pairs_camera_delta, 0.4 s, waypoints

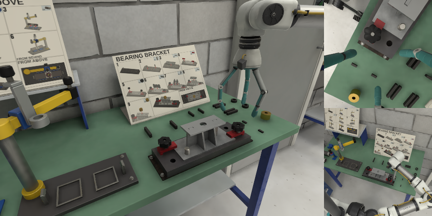R 276 -2 635, 6 90 44, -45 -37 81, 98, tips 0 -56 200, 48 28 199, -48 27 199. Base. Camera 1225, -6 -89 -46

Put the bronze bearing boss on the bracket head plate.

position x=+148 y=+1 z=+85 rotation rx=+1.2 ry=-0.8 rz=+0.0 grip=+1 thumb thumb_x=+0 thumb_y=+0 thumb_z=+0 index index_x=+0 index_y=+0 index_z=+0 middle middle_x=+0 middle_y=+1 middle_z=+0 | base forward=+0 left=+0 turn_left=+0.0
